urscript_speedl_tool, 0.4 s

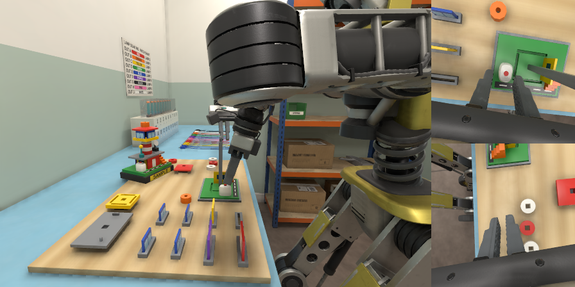R 34 149 775, 4 87 -50, -100 0 -9, 10. L 34 201 509, -30 95 4, 13 0 99, 30. Base. Camera 274, 0 22 98, 100 0 0

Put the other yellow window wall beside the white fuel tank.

speedl(in_tool([0.000, 0.000, 0.000, 0.00, 0.00, 0.00]), a=5) # right
rq_move(231) # right
speedl(in_tool([0.026, -0.063, -0.037, -0.29, 0.20, 0.81]), a=5) # left
rq_move(184) # left
set_base([0.000, 0.000, 0.000])
